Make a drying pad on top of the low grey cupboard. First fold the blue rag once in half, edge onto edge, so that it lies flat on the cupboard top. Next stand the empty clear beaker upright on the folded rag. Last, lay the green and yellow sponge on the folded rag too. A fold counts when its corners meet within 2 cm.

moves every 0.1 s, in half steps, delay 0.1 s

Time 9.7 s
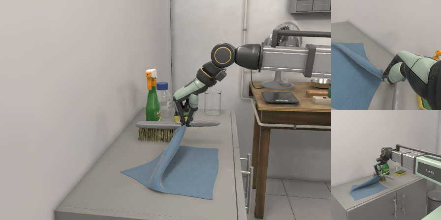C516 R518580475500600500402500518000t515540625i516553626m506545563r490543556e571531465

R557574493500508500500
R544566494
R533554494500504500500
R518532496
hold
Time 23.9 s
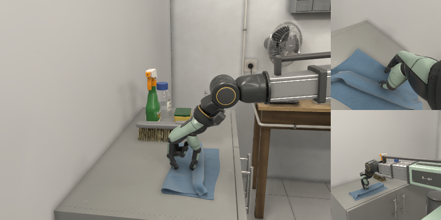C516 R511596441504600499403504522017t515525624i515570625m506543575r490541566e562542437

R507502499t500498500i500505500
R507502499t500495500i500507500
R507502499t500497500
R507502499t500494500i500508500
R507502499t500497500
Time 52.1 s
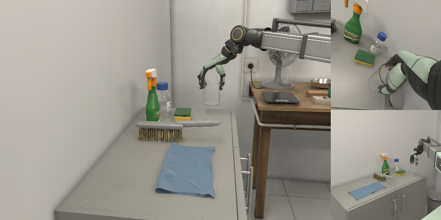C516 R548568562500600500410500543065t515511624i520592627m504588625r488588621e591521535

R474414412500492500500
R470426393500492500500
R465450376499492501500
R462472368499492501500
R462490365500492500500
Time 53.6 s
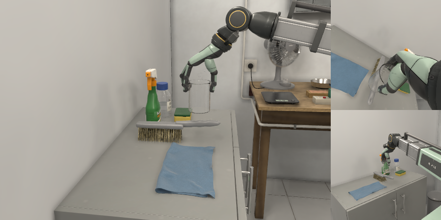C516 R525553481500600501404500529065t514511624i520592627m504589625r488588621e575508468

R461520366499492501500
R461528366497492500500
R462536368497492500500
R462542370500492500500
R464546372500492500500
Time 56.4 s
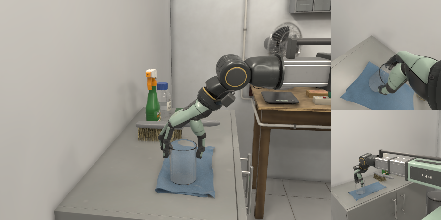C516 R510581428500600500402500519066t514510624i520593627m504590626r488588621e563530427

Rt500499500i500502500m500501500
Rt500497500i500503500m500503500r500504500
Rt500491500i500505499m500507500r500508500
Rt500485500i500508498m500509500r500510500
Ri500509497
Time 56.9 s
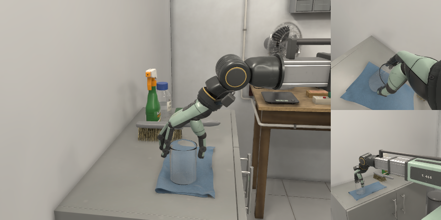C516 R510581428500600500402500519084t514500625i521600626m504598626r487597622e563531427

Ri500506498
hold
R499496501t501500500
R500474500
R499448501
R500420506
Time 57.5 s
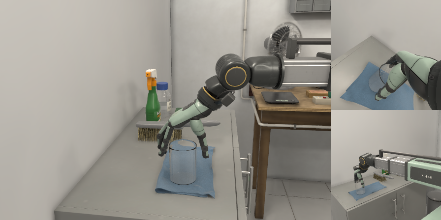C516 R510580428500600500402500519094t515494624i521604625m504600626r487600621e563530427

R501404516t500502500i500498501m500499500r500498500
R503418550t500505500i500495501m500496500r500495500
R508442586500498503500t500505500i500492501r500494500
R508470619t500504500i500495500m500496500
R511486636500498506500i500497500m500496500
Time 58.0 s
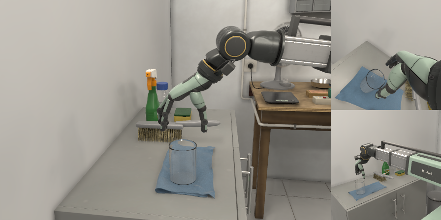C516 R511564435499600500402499519085t515498624i521598626m504597626r488596621e564517433

R512496640501500507500i501497500
R513500642501500507500t500505500i500499500m500500499
R513502642503500506500t499500500i500501500m500499500
R513502642503500506500t499500500i500501500
R513504642503500506500t500498500i500498500m500499500
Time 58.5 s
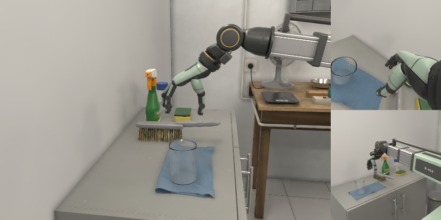C516 R513562466495600500402495518078t515502624i521596626m504594625r487594621e568517461

R515504643503500506500
R516506642501498504500
R516506642501498504500
R516506642501500504500
R516506642501500507500
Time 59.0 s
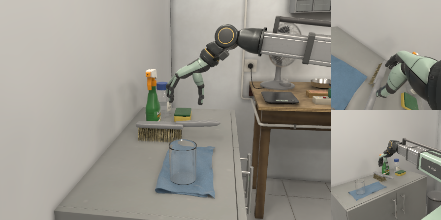C516 R516563493491600501402491516078t515501624i521593626m504593625r487594621e571518481

R515510640
R512518638503500506500
R508530630501500504500
R506542619
R503554608501500501500
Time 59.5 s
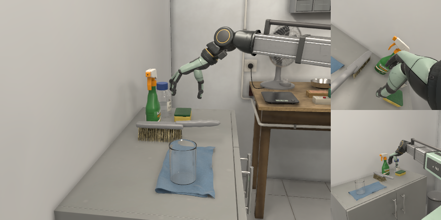C516 R519567525487599502402487516078t515501624i521593626m504593625r487594621e573524511

R500562596
R499562581
R498552565
R499532540
hold
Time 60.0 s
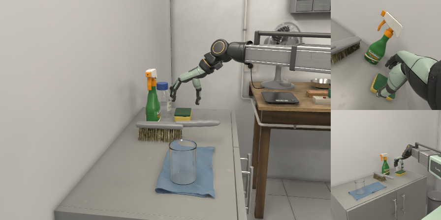C516 R519579543486599502402486516078t515501624i521593626m504593625r487594621e572533525

R500504506
hold
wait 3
R497498497
hold
hold
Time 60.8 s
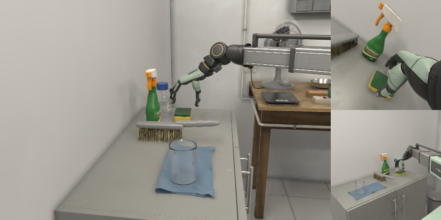C516 R519580544486599502402486516078t515501624i521593626m504593625r487594621e572534526

hold
R494518500500498500500
R489536500500496500500
R487556498
R492560500
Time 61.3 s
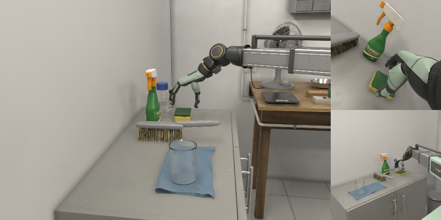C516 R518584544487599502402486515078t515501624i521593626m504593625r487594621e571538526

R496556498
R499544499
R500528500
hold
hold
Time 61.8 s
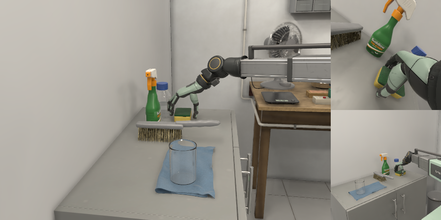C516 R517593544486599502402486514078t515501624i521593626m504593625r487594621e570545526

Rt500501500m500498500r500498500
Rt500505500i500497500m500495500r500494500
Rt500508500i500493500m500492500r500491500
Rt500510500i500490500m500490500r500490500
Rt500511500i500490500m500489500r500490500
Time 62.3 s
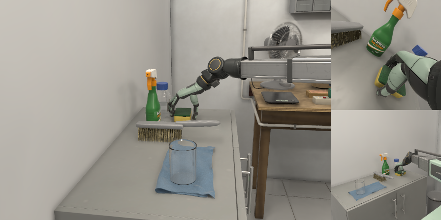C516 R517594544486599502402486514069t515505624i521590626m504588625r488588621e570545526

Rt500504500i500491500m500495500r500495500
Rt500504500i500496500m500495500r500495500
Ri500496500
hold
Rt499504500
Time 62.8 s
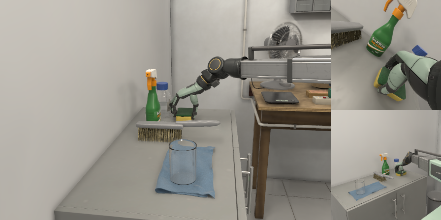C516 R517594544486599502402486514055t516510625i521579626m504579625r487579622e570545526

Rt499505500
hold
hold
Rt500505500
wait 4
Rt500501500m500499500
Rt500505499i500496499m500498499r500495500
Rt500510499i500493499m500497499r500494500
Ri500494499
R500496500t500510500i500495500m500497500r500495500
R501482499t500509499i500495499m500496500
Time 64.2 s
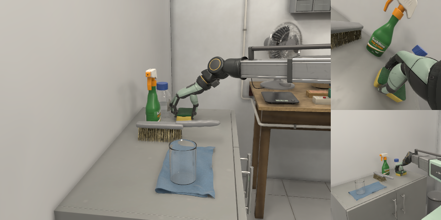C516 R517594544486599502402486514049t516513624i521576625m504577625r487575622e570545526

R504464499t500509499r500495500
R507452499t500507500
R508452500t499505500i500497500r500496500
R506466500t499504500i500498500
Rt499504499
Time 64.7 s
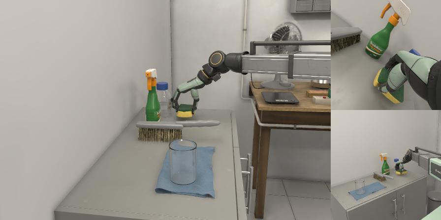C516 R518587544486599502402486514046t516514625i521574625m504575625r487572622e571540526

Ri500498500
Rt499504499i500499500
Rt499504500
hold
R499486493
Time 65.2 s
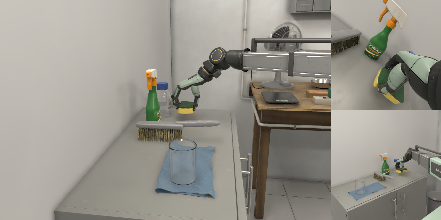C516 R519585544486599502402486514048t516511624i521574625m504575625r487571622e572538526

R499466484
R498436466t500507500i500498500
R497412448t500508500i500497500
R496406424
R495420399
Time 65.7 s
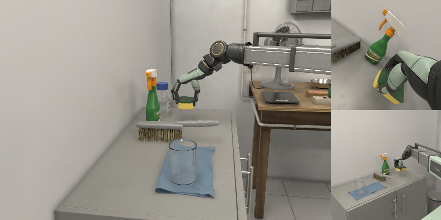C516 R518575538486599502402486514048t516512625i521574626m504575625r487571622e572527519

R495446378500498500500t499505500i500498500
R495472367
R495488361
R494496360t499505499
R492498358i500499499
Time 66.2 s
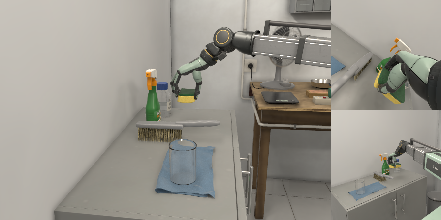C516 R517566512486599502402486514049t516511625i521574626m504575625r487571622e573522495

R494498360
R494500360t499505500i500499500
R495500358t499507500i500497500
R494506360t499508500
R495516364
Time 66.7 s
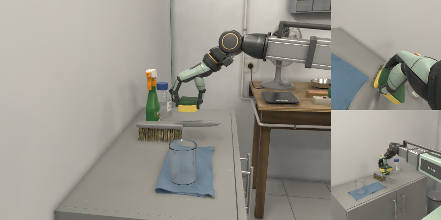C516 R516566482486599502402486514049t516511625i521575625m504575625r487571622e573522469

R495536378
R495560399t499506500
R495582422t499505500i500498500
R496596440499498501500
R497594456t499505500
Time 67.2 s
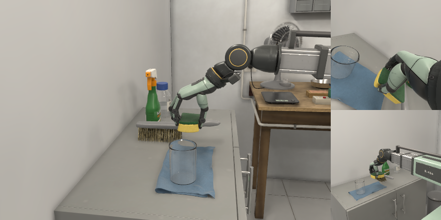C516 R515575461486599502402486514048t516512625i521574626m504575625r487571622e574529454

R499580470
R499562482t499505499
R502546490
R502532496
R500518500
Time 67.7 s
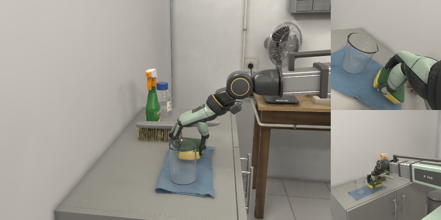C516 R515591454486599502402486513049t516511624i521574626m504575625r487571622e574542449

hold
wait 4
Rt499505500i500499500
R500500503
hold
hold
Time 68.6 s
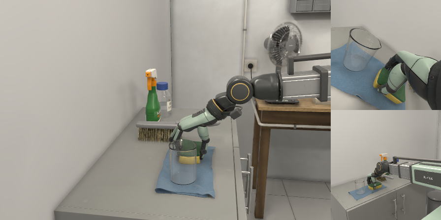C516 R515593454486599502402486513050t516510624i521575626m504575625r487571622e574544449

Rt500507500i500497499
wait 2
Rt499505500i501500500m500501500r501500500
Rt499498500i500508501m500508501r500509500
Rt499491500i500516500m500516500r501514501
Rt499490500i500517500m501516500r500518499
Rt499491499i500512499r500516498
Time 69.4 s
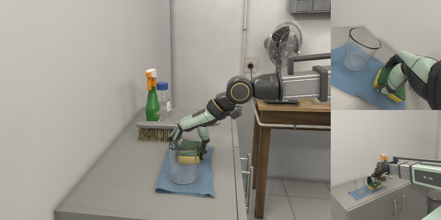C516 R515593454486599502402486513062t516507625i521583626m503583626r487580623e574544449

Rt500496500i500505500m500505500r500509499
Ri500501500
hold
R500488500
R500466500
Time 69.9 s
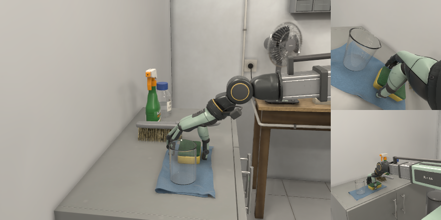C516 R515593454486599502402486513081t515499625i521595626m504594626r488595622e574544449

R501440501
R501416501
R508402500
R520396498
R538398494
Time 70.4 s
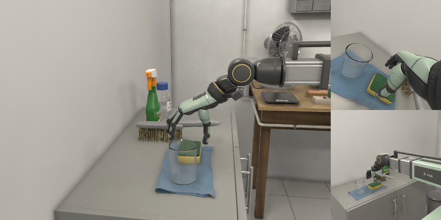C516 R516577454486599502402486513081t515499625i521595626m504594626r488595622e575531449

R560402490
R575406486
R587410484
R581422484
R567438489
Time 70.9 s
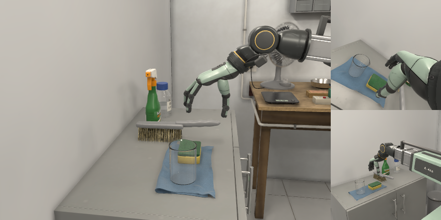C516 R529559451486599502402485513081t515499625i521595626m504594626r488595622e586518447

R545460493
R523478498
hold
hold
hold
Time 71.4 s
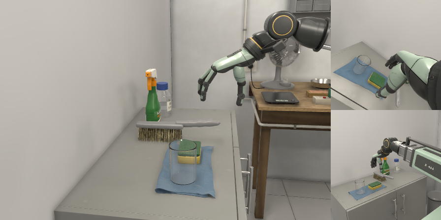C516 R537552450486599502402486513081t515499625i521595626m504594626r488595622e595512445

hold
hold
hold
hold
hold
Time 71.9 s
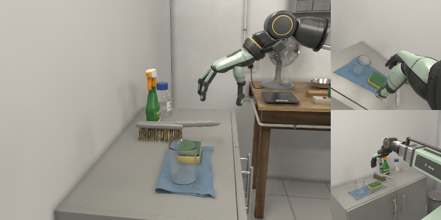C516 R537552450486599502402486513081t515499625i521595626m504594626r488595622e595512445

hold
hold
hold
hold
hold
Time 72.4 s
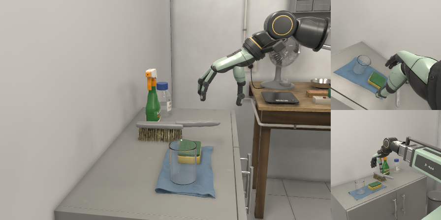C516 R537552450486599502402486513081t515499625i521595626m504594626r488595622e595512445

done
